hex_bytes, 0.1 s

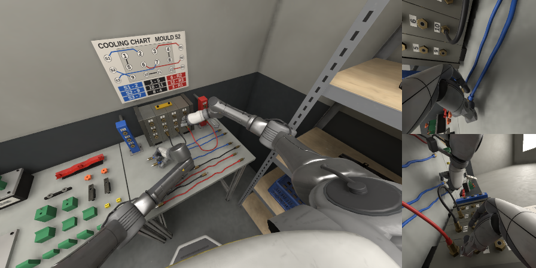R -98 588 635, -56 72 41, -78 -30 -55, 12, tips 16 31 122, 18 71 124, 6 46 80, -11 44 71. L -256 702 425, -57 77 -30, 49 2 -87, 10, tips 17 -32 122, 18 -70 124, 7 -47 80, -11 -43 72. Base. Camera 712, 0 73 69, 100 0 0

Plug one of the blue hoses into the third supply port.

800800800800800800E3B80080080080080080080080080080080080080B808804800800800E5D800800800800800800800800800800800800800800800
